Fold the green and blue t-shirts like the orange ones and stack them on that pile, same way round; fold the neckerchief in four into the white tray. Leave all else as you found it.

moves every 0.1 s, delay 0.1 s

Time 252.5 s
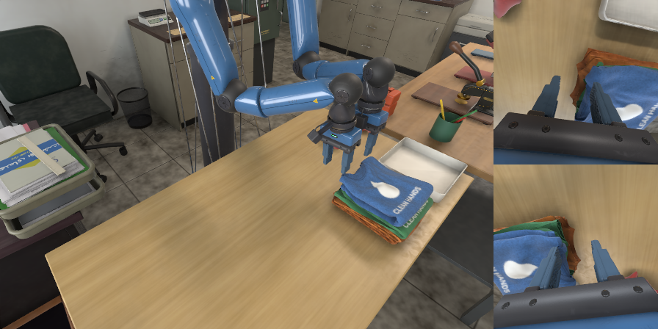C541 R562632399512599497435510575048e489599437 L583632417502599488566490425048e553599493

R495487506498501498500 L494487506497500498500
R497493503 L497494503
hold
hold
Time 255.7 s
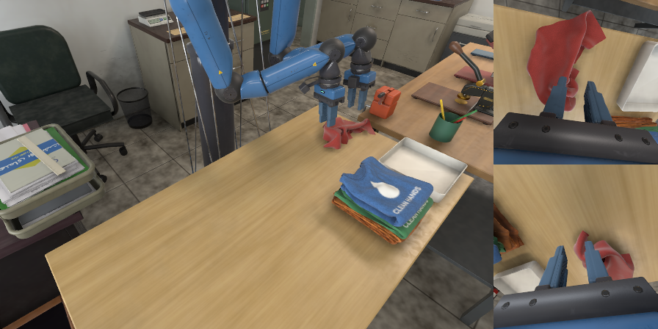C541 R568633453511599488457515589030e486601456 L600633479510599488565484425030e533606529

R502508502501500501500
R505519503502501502512
R508527503503502503500
R509532503504503504508
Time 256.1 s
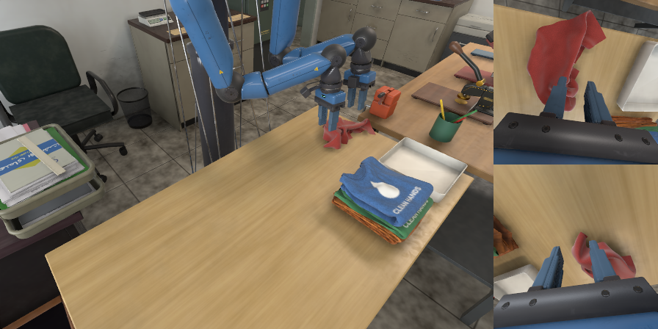C541 R570639454508599490458512590042e487601456 L600633479510599488565484425030e533606529

R508531504505503503500
R506528503505502503500
R504524502504501503500
R503521502
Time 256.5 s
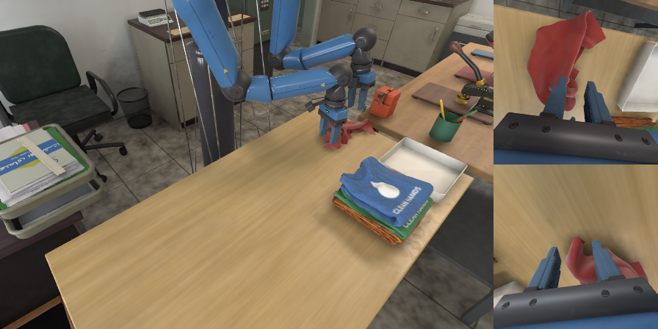C541 R573653456502600497461504592050e491599455 L600633479510599488565484425030e533606529

R502518501501500501500
R501514501501500501500
R501510501501500500500
R500506500501500500500
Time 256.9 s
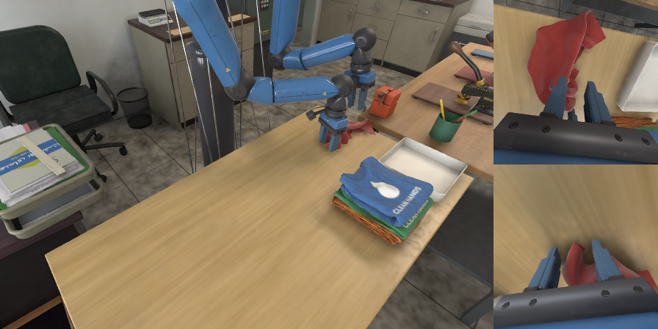C541 R574660456500600499461501592050e494598455 L600633479510599488565484425030e533606529

R500503500
hold
hold
R500500500500500500492
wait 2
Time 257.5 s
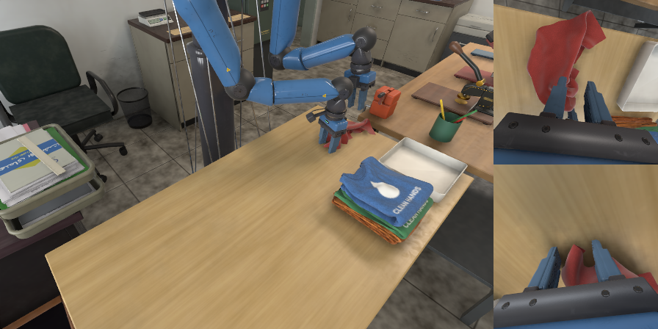C541 R574662456500600500461500592050e494598455 L600633479510599488565484425030e533606529

hold
hold
hold
R499500500500500500491
hold
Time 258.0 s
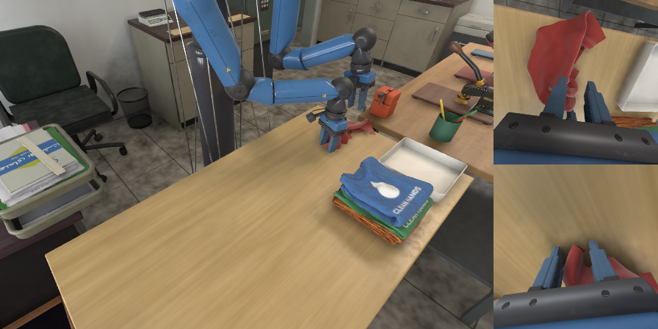C541 R574662456500600500461500592042e494598455 L600633479510599488565484425030e533606529

hold
R500499500500500500490
R500499500500500500490
hold
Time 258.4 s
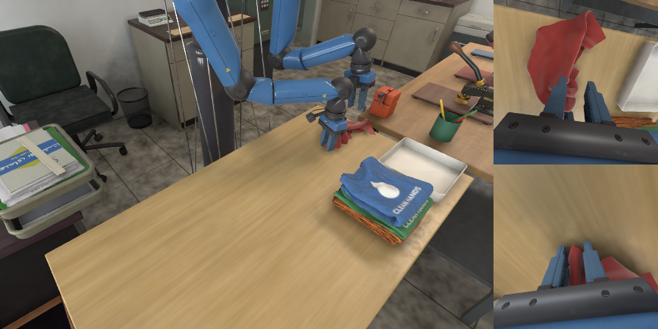C541 R574662456500600500461500592023e494598455 L600633479510599488565484425030e533606529

hold
R500500500500500500490
R500500500500500500490
R500500500500500500490
hold
R500500500500500500495
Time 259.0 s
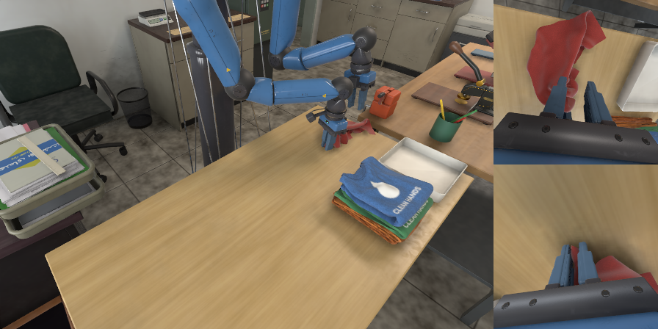C541 R574662456500600500461500592013e494598455 L600633479510599488565484425030e533606529

hold
hold
R500500500500500500504
hold
hold
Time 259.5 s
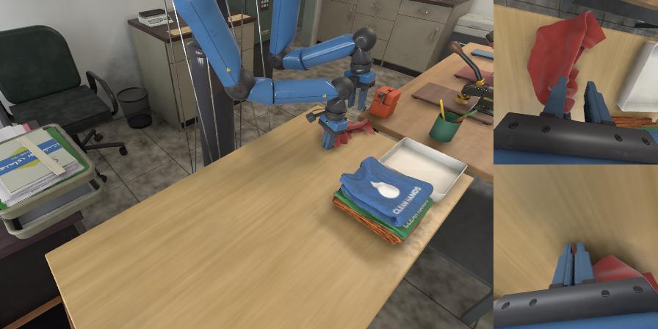C541 R574662456500600500461500592007e494598455 L600633479510599488565484425030e533606529

R500499500500500500495
hold
hold
hold
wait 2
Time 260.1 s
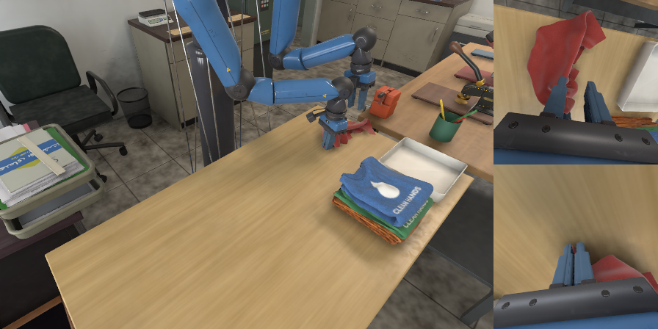C541 R574662456500600500461500592006e494598455 L600633479510599488565484425030e533606529

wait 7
R495490498499499499500 L500500500500499500500
R490479494 L499499499500498500500
R485473490498498499500 L497499497500497500500
R480471487497497498500 L496499496500496500504
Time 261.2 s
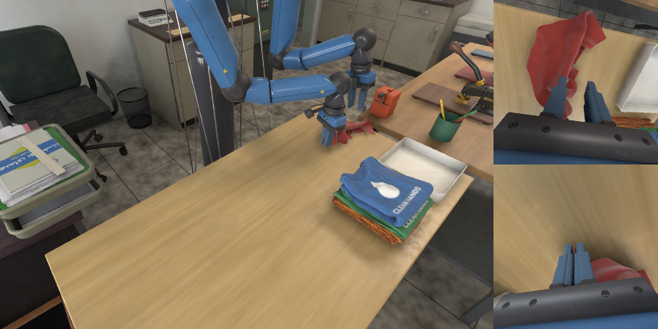C541 R570654454502600498459502591006e489600454 L600633479511599488567484427030e533606529

R476470484497496498500 L495499494499495501500
R474471481497495498500 L494498491499494501500
R471475479497495499500 L492498488499493501500
R469478478497496499500 L490499486499492501500
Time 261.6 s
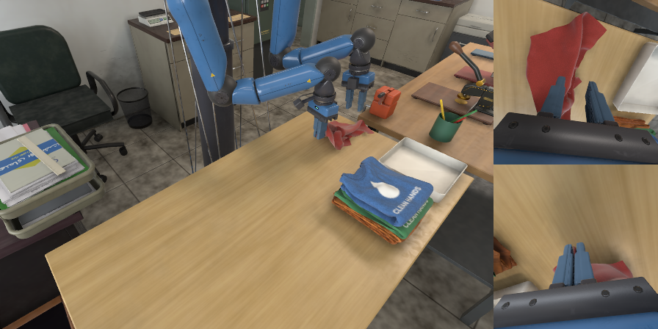C541 R560642447506600495454507588006e481603453 L598633476511599488572484433034e534606529

R468484477497496498500 L489499485499492501500
R468491476497496499500 L488499485499492501500
R467497476498496500500 L487500484499492501500
R466501476499497501500 L486500482499491501505
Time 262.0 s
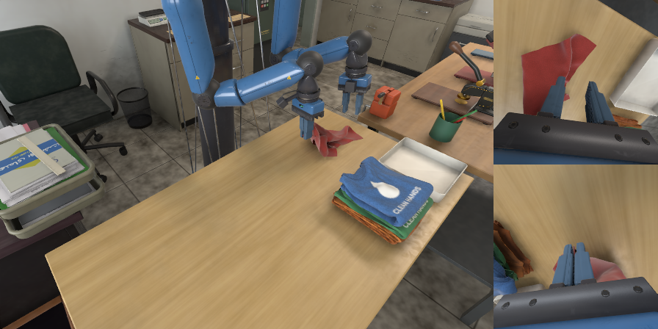C541 R546637437508599492449512585006e468605453 L592633469511599488580484443034e535606529

R466503475500497501500 L485500481499491502500
R466504474500497501500 L484500480499491502503
R466505474499497501500 L483500479499491501500
R466506475499497501500 L483499479499490501500
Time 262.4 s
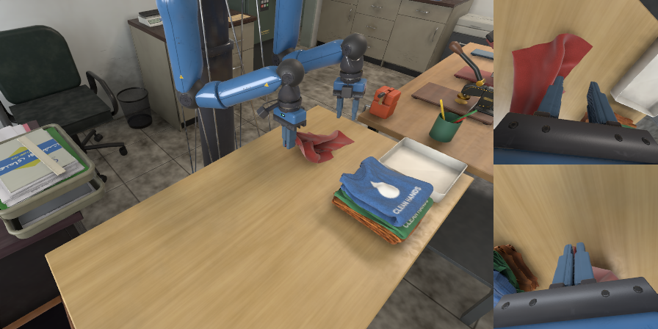C541 R531638426508599492444511582006e456606455 L586633460511599489588485455039e537606528

R467507476500498501500 L483499479499490502500
R468509476501498501500 L483500479499491502504
R470512476501499502500 L483502479499491502500
R471516477501500503500 L483503480499491502506
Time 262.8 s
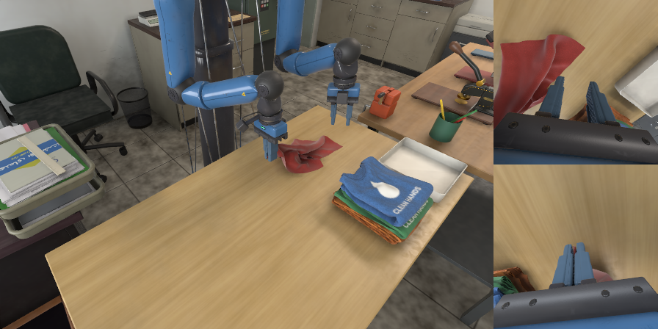C541 R516642415507600494441509580006e448605460 L578633451510599489594487469037e540606524

R473519478502500503500 L484504481499491501500
R475519481 L486504482499492501500
R480516485501500502500 L488503486499494502500
R486512489 L491502490499495502500
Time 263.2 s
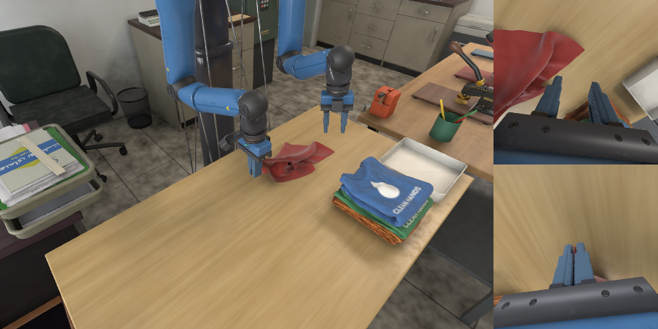C541 R504650406504600497441505581006e447605464 L571635443510599490598488482043e541606520

R493506494 L495502495500497501500
L499500499500499500504
L500499500
hold
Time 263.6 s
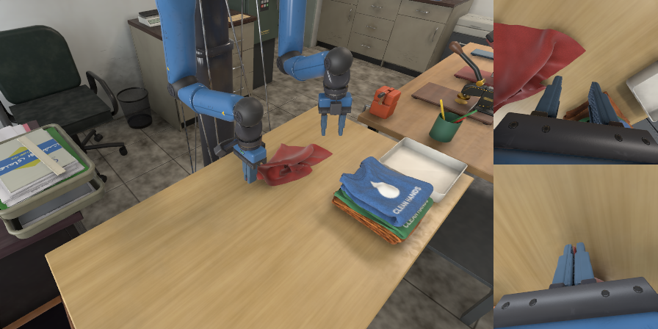C541 R502652404503600497441504581006e448605465 L569635441510599490598489485043e541606518

hold
L500500500500501500504
L500500500500501500497
L500500501500500500500
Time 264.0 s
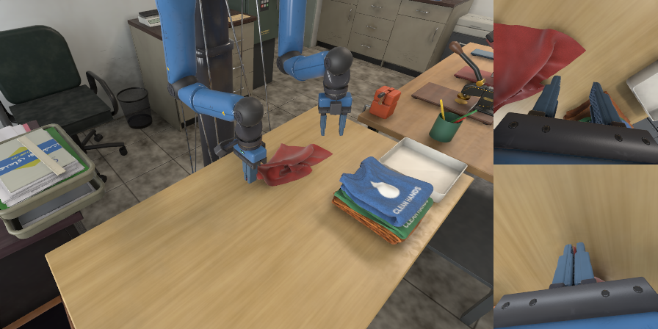C541 R502652404503600497441504581006e448605465 L569635441509599490598489485047e541606518

hold
R500500500
hold
hold
hold
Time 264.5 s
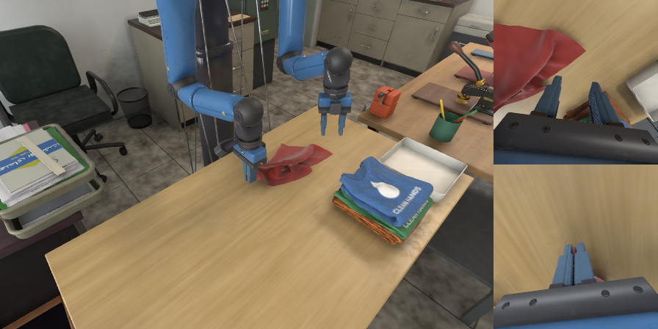C541 R502652404503600497441504581006e448605465 L569635441509599490598489485044e541606518

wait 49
L490503505500496501500
L478507511500492501504
L468509517499489501500
L462511521499487502500
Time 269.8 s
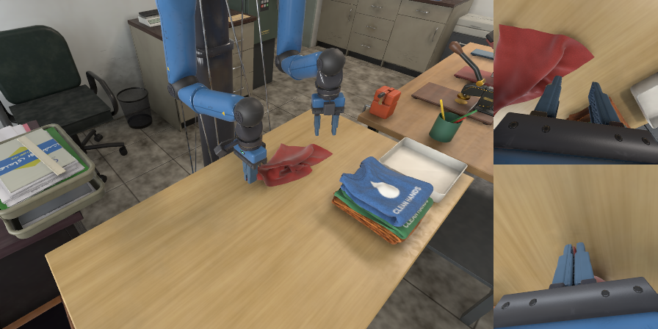C541 R502652404503600497441504581006e448605465 L563637444509599490599490493044e540606522

L459512522499486502500
L459512521499486502500
L462512520499487502500
L466510518499488502500
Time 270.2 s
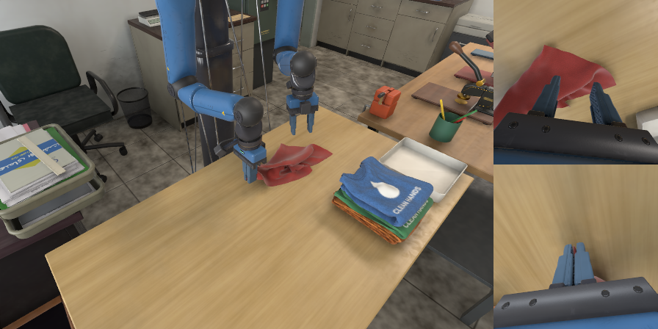C541 R502652404503600497441504581006e448605465 L545642454509599491599492514048e539605535

L472508514499490502500
L480506511500493502503
L489503506500496502500
hold
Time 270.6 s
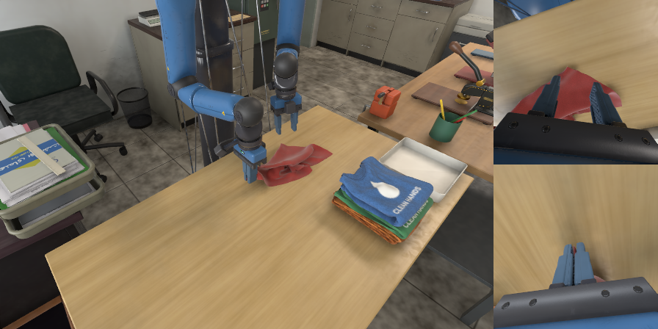C541 R502652404503600497441504581006e448605465 L534646460509599491596494527048e542604542

L500500500500500500496
hold
L500500500
hold
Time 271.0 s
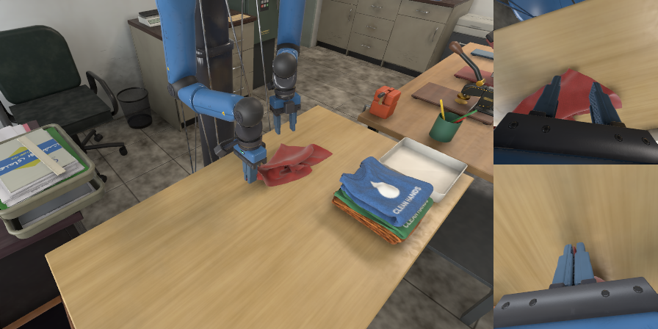C541 R502652404503600497441504581006e448605465 L534646460509599491596494528046e542604542

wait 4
L500509496502497502505
L501519492503493504506
L501524491504490505500
L500525492505489505500
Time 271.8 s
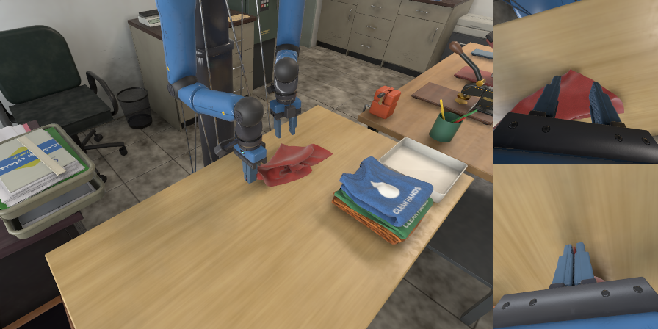C541 R502652404503600497441504581006e448605465 L534650458506600494594496533051e541605540

L500522495504493504500
L500517498502497502500
L500511500
L500506500500499501500
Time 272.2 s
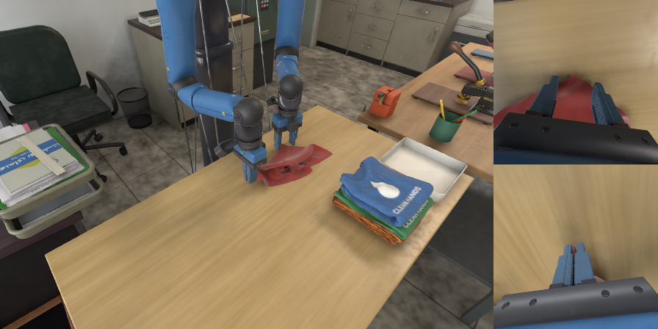C541 R502652404503600497441504581006e448605465 L534660455501600500590499543052e540605535

hold
hold
hold
L500501501500500500490
L500501501500500500490
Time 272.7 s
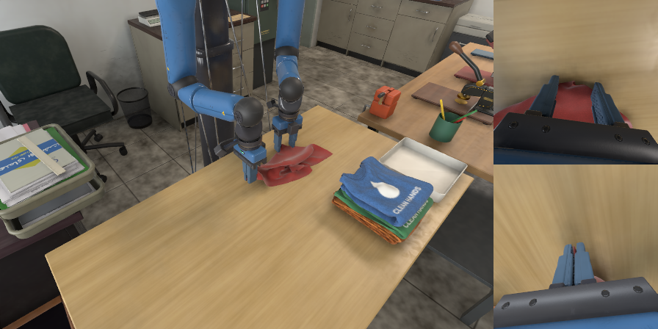C541 R502652404503600497441504581006e448605465 L534661455500600500590500544052e540605535

L500501500500500500490
hold
L500501500500500500503
hold
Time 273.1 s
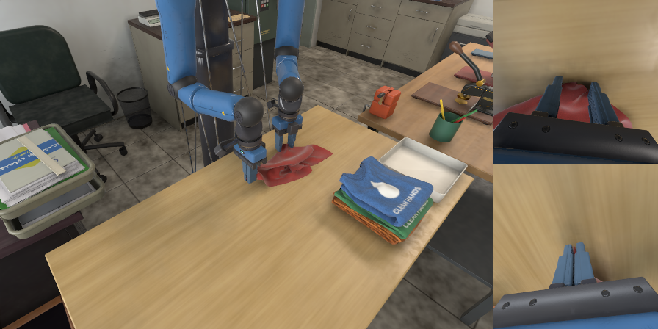C541 R502652404503600497441504581006e448605465 L534661455500600500590500544042e540605535

L500500501501500500494
hold
L500501500
hold
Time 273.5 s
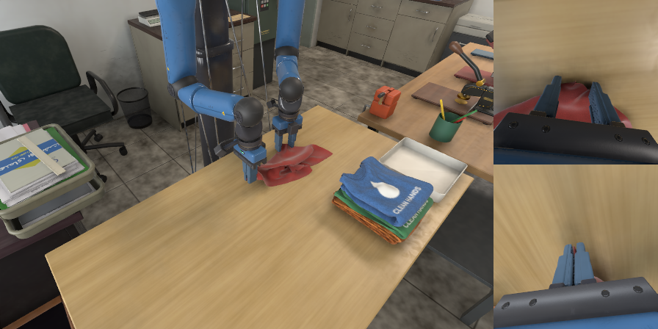C541 R502652404503600497441504581006e448605465 L534661456500600500590500544045e540605535

hold
hold
L500501500500500499490
L500501500500500499490
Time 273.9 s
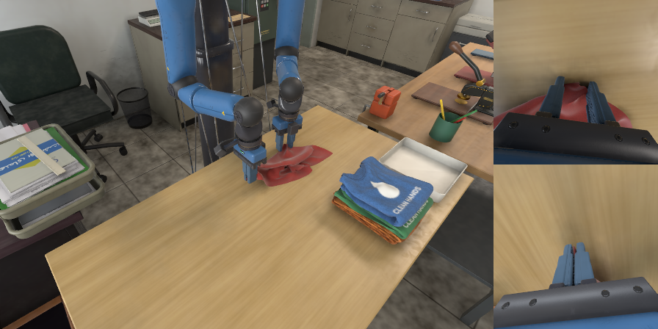C541 R502652404503600497441504581006e448605465 L534661455500600500590500544029e540605535

L500501501500500500503
hold
L500501501500500500495
hold
hold
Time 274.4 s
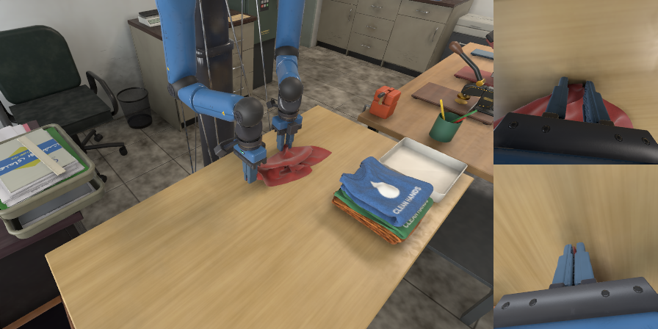C541 R502652404503600497441504581006e448605465 L534661455500600499590500544026e540605535

hold
hold
hold
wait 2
L501501500501500500490
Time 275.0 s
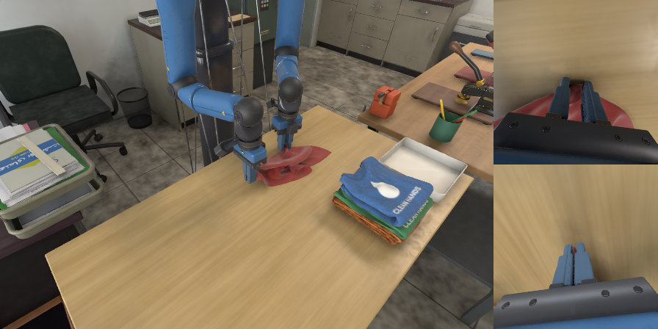C541 R502652404503600497441504581006e448605465 L534661455500600500590500544022e540605535

L501501500501500500490
L500501501
hold
L500501500500500500496
hold
L500501500500500500496
hold
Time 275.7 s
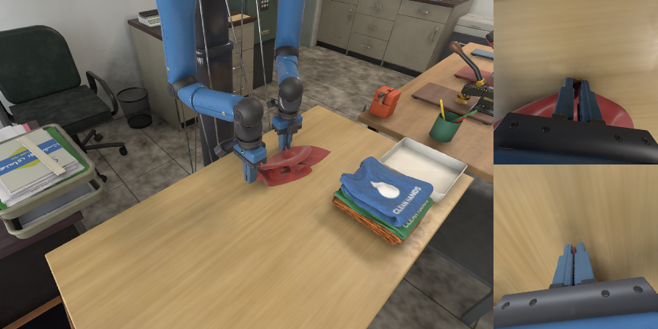C541 R502652404503600497441504581006e448605465 L534661455500600500590500544012e540605535

hold
hold
hold
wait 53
R501496500500504499500 L503495499499503498500
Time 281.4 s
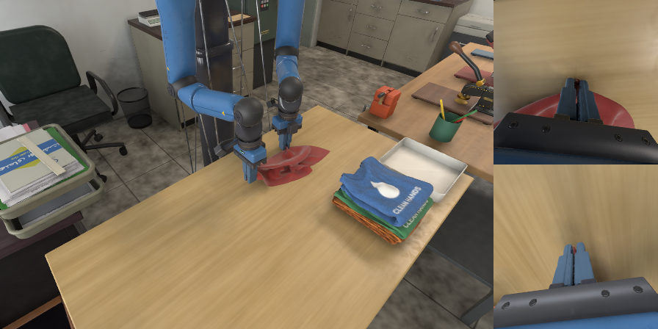C541 R502652404503600497441504581006e448605465 L534661455500600500590500544008e540605535

R501492501499508498500 L506487497497506497500
R501487502497511496500 L510479494496508495495
R503483502496514495500 L513473491495510494500
R504481502497514495500 L515470489495511494500
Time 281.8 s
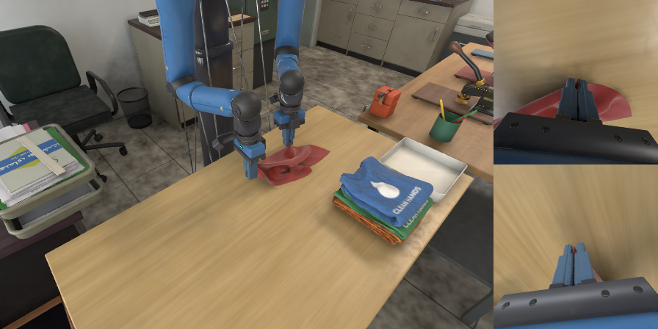C541 R502648405507600493453509588006e446604467 L537654453505600495594497535007e540605536

R506479501497512494500 L518469488495510494500
R509477499496511494500 L521468486495509493500
R512475497496511494500 L524467485496509493500
R514474495496511493500 L525467483496509493500
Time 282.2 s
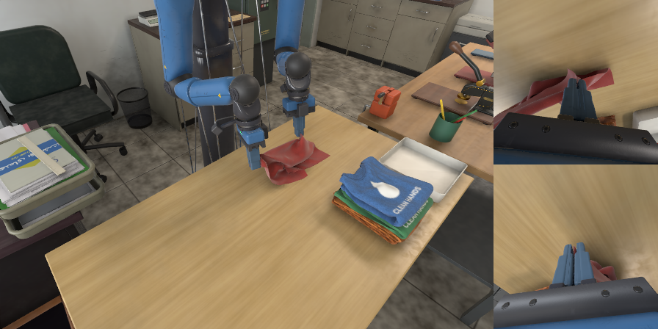C541 R506636404514598485474519595006e445604467 L547638447514598485598489518002e539606532

R516472493496511493500 L526467483496509493500
R516470492496511493500 L526466483495508493500
R517469492496510492500 L525466484495507493500
R519468490496509492500 L523466486495506492500
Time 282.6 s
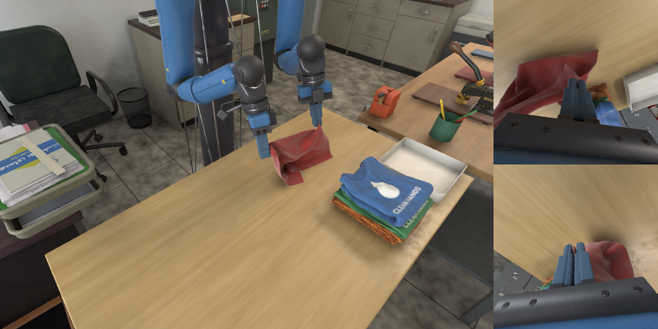C541 R513625402521595477490526596006e447605464 L557625440520595477598481508002e539606526

R521466487496508492500 L523465486495505492500
R523465484496508492500 L523465486495505492500
R523464483496507492500 L522465486495505492500
R523463483495506492500 L521464485495504493500
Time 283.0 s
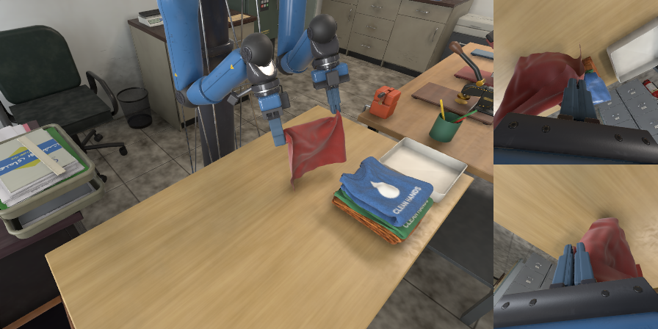C541 R522610395529590468506532595006e455606456 L567609434529590467595470502002e540605517

R521464484494504493500 L521464485495502493500
R519467485494502494500 L520466486494501494500
R517469487495501494500 L518470487494500495500
R513475489496500496500 L514476490496500496500
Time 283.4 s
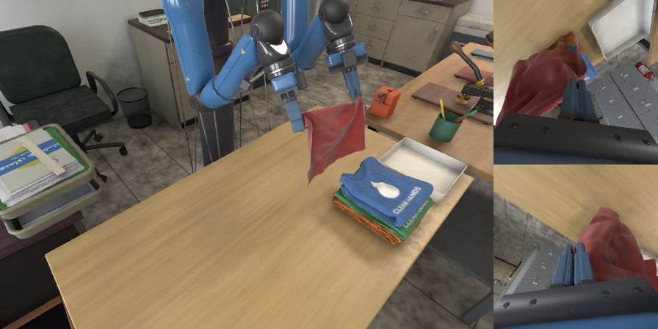C541 R531594388536584459514539591006e467605446 L577594427536584459592462502002e543604505

R509482492496500497500 L509482493497500497500
R505491496 L505490496498500498500
hold
hold
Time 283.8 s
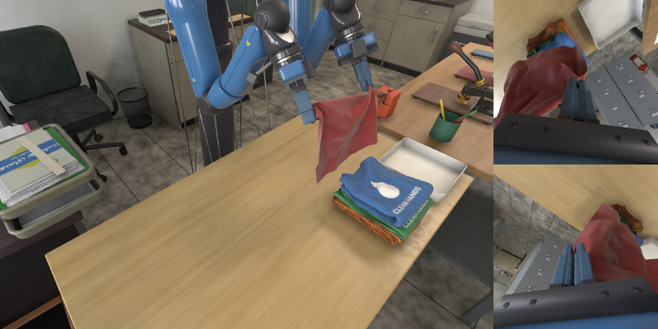C541 R535588385539581455516542589006e473604442 L580588424539581456591458503002e545602499

hold
hold
hold
hold
